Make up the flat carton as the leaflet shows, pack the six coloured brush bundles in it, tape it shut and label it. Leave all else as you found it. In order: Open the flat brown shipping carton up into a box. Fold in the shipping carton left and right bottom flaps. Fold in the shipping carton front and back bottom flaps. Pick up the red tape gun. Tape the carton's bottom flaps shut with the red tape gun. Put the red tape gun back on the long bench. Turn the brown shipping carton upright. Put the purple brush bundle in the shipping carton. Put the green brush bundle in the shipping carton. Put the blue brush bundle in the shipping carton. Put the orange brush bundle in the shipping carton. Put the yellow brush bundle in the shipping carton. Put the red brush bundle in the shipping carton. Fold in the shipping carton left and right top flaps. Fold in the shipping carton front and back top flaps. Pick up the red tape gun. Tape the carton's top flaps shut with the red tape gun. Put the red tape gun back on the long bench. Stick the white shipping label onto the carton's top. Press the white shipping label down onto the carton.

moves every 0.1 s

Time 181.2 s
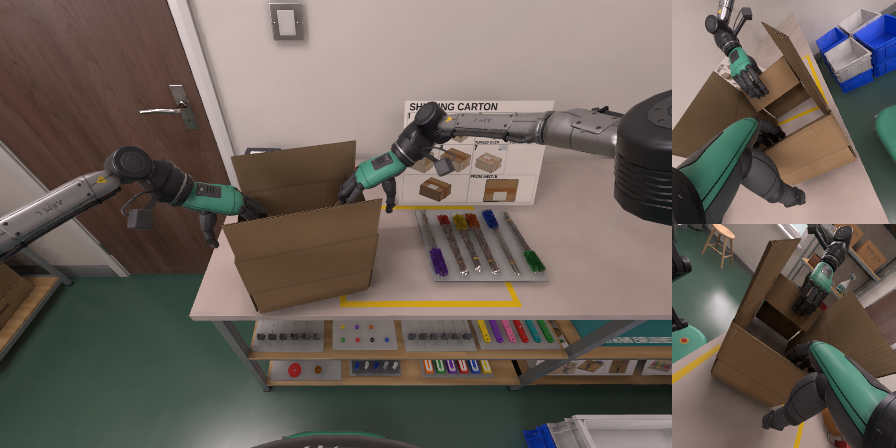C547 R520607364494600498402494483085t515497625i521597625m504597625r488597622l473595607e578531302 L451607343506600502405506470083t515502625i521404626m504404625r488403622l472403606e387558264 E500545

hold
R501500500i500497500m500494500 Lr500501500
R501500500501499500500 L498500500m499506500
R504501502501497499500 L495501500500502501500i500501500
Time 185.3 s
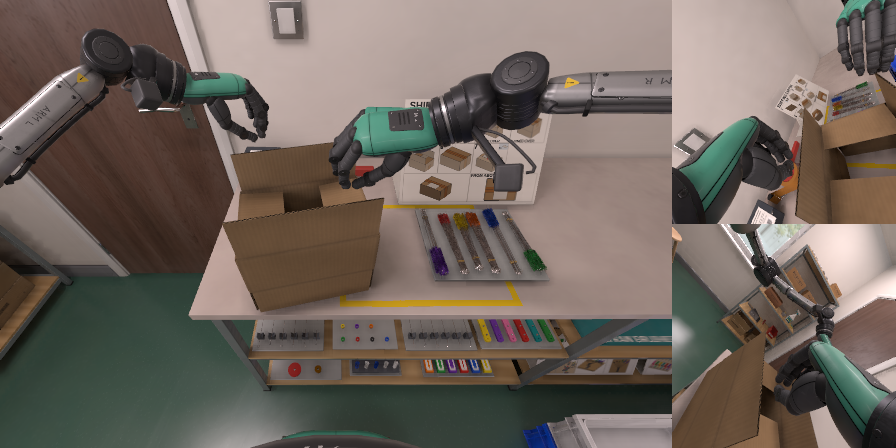C547 R507563331461589525408462491000t516539622i521553624m504556624r488559622l472561609e613511274 L464564371530593519422536449000t516460622i521447624m504444624r487441621l473439609e396553280 E500545

R495502461502500501500t502519492i500491496m500496498 L505502531502498500500t502484494i499507497m500504498
R496503471502500501500t500499500i500502500m500501500 L504503524501498500500t500502501i500498500m500499500
R498504481502501501500t499493503i500505501m500502501 L502505516501498499500t499507502i500495501m500498501
R499508491 L500508508t499508503
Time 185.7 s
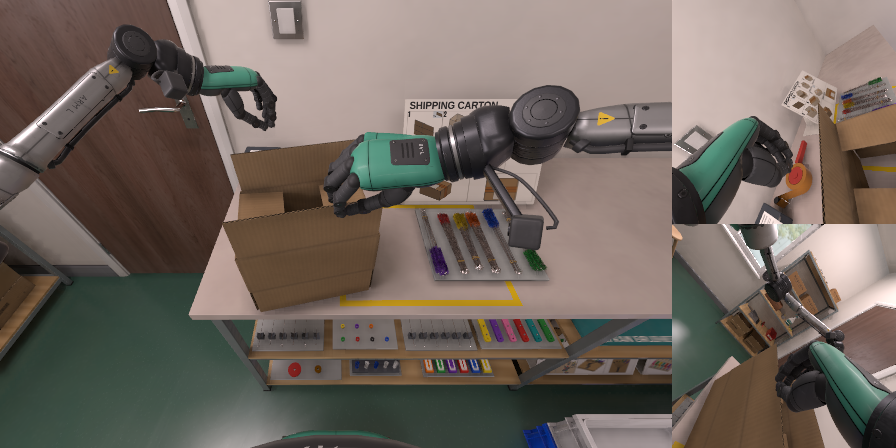C547 R506565319460587528409461491000t515541622i521556624m504556624r488559622l472561609e616510268 L466565382530593520423537448001t515460623i521444625m504443624r487441621l472440609e403552287 E500545

R499513497i500502501 L499512503i500498501
R499521499 L498516500
R500528500 L498522499
R501534500 L499527499
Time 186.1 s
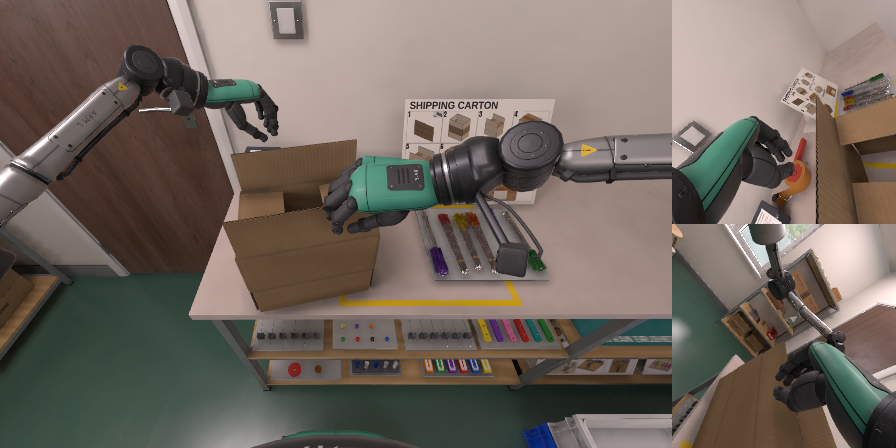C547 R505573318460587528409461491007t515536624i521558625m504557625r488559622l472561609e617513270 L466572382531593521424537447007t515464624i521442626m504442625r487441621l472440609e403555285 E500545

R501534500 L500527500
R501522500 L500518500
R500508500
hold
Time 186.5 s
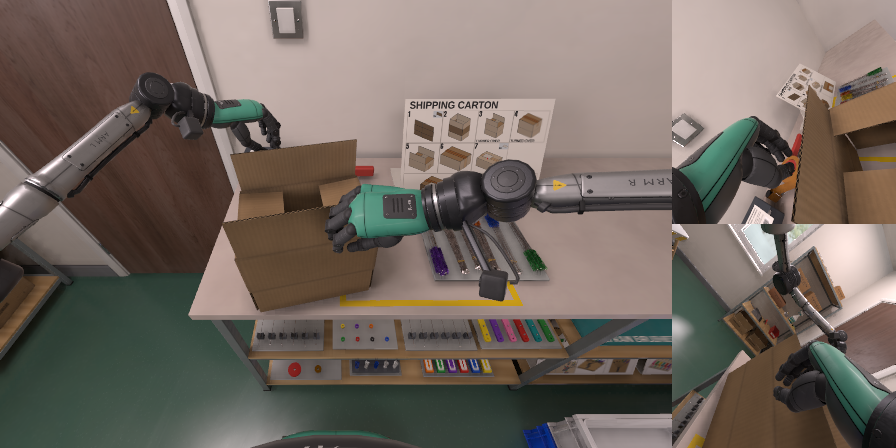C547 R506582318460587528409461491007t515536625i521558625m504557625r488559622l472561609e616519273 L466579382531593521424537447007t515464624i521442626m504442625r487441621l472440609e403558284 E500545

hold
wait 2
L500499500
hold
hold
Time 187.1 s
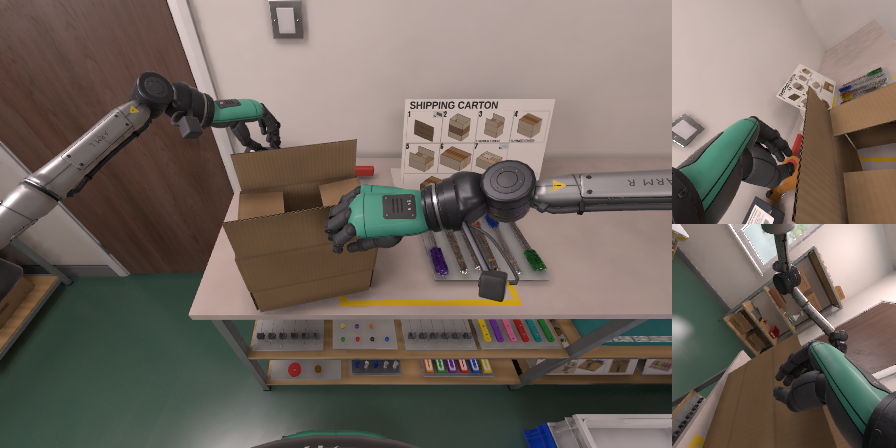C547 R506582318460587528409461491007t515536625i521558625m504557625r488559622l472561609e616519273 L466579382531593521424537447007t515464624i521442626m504442625r487441621l472440609e403558284 E500545

hold
R500499505 L502497494
R499499511 L504496488
R498499513 L504496484
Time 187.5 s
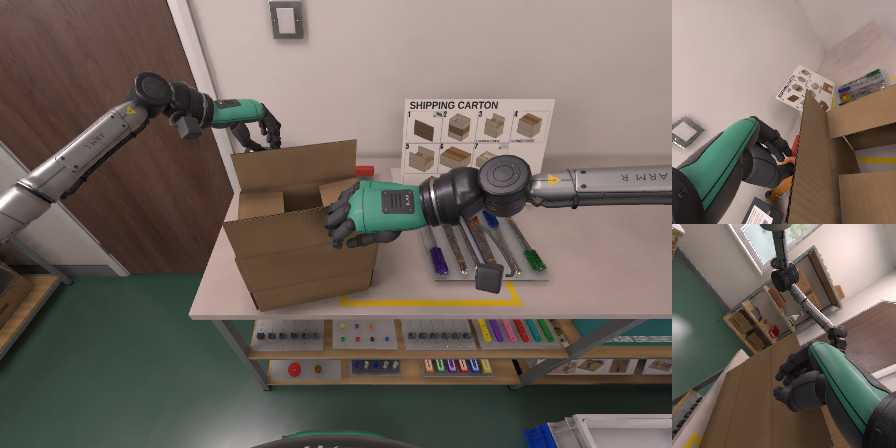C547 R505582321460587528409461491007t515536625i521558625m504557625r488559622l473561609e616519274 L466578379530593522424537447007t515464624i521442626m504442625r487441621l472440609e402558283 E500545

R498499512 L504498484
R498499511 L504499485
R498499511 L505500485
R498500512 L505501485t501500500
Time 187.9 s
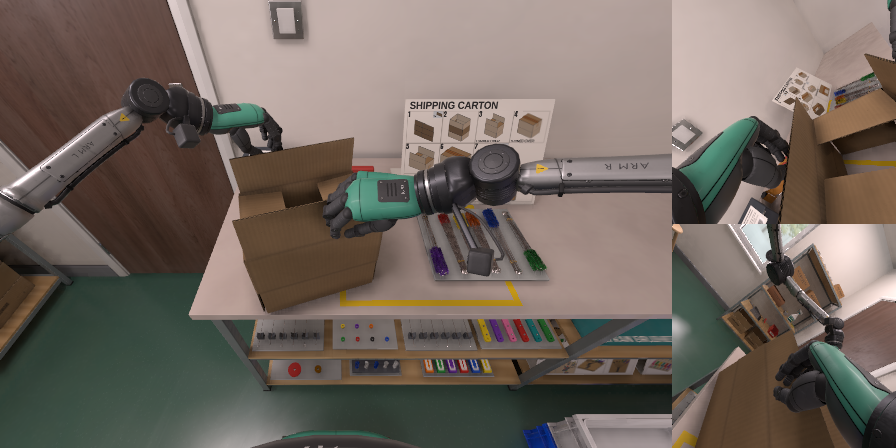C547 R505582325460587528409461491007t515536625i521558625m504557625r488559622l474559609e614520276 L468577373530593522424537447007t514464624i521442626m504442625r487441621l472440609e398558279 E500545

R497501512l498501500 L505502484t502500500
R496502512 L504502485
R496503512 L504503485
R496504514l496503501 L504504485t503500500
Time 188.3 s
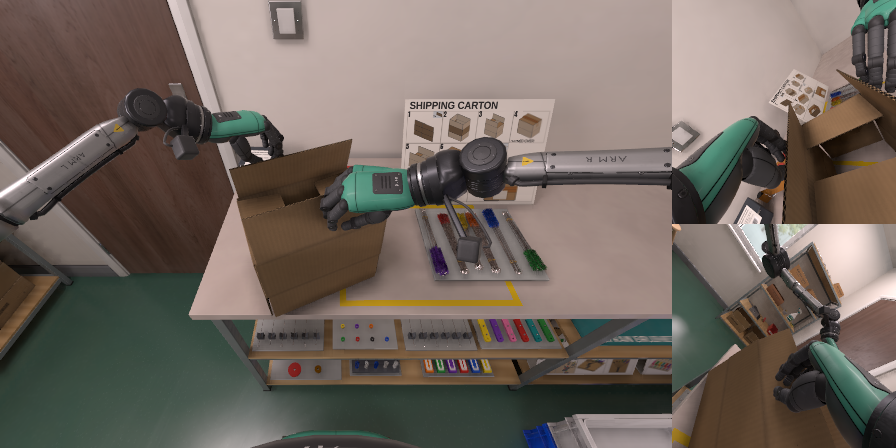C547 R503582330459587528409460491007t515536625i521558625m504557625r488558621l475558608e612521279 L469578367530593522424537447007t513464624i521442626m504442625r487441621l472440609e394558276 E500545

R496506515 L504506485
R496507516l496504502 L504509485t503500500
R496508516l496504501 L505511486t503500500
R497509516 L504513487i501502499
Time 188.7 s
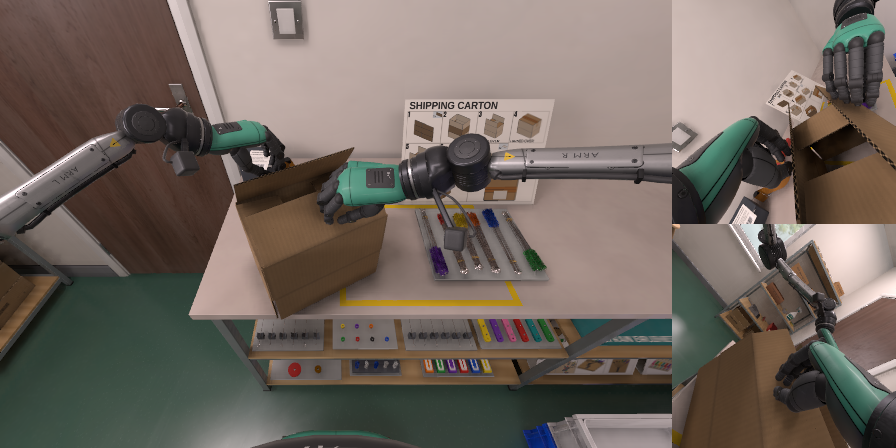C547 R502585336459587529409460490007t515536625i521558625m504557625r488555620l470562610e609524283 L471580362531593522424538447006t513462623i520440626m504442625r487441621l472440609e392559272 E500545

R497509514r499504502l500501500 L504514489t504503501
R498506510r499505502l502498500 L502511493
Lt505506502i500503499
Rr499505503
